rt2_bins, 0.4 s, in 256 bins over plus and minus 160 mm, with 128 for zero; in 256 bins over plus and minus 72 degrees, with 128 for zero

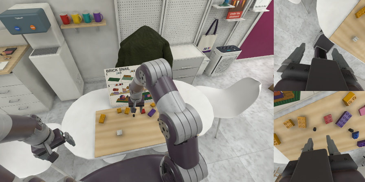R 457 -132 113, 0 -1 -100, -21 -98 1, 48. L 266 263 238, 0 0 -100, 34 -94 0, 94. Base. Camera 18 -20 815, 64 -17 -75, -25 -97 0

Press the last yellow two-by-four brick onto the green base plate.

0 146 213 119 128 128 122 126 128 128 128 128 128 128 0 128 128 128
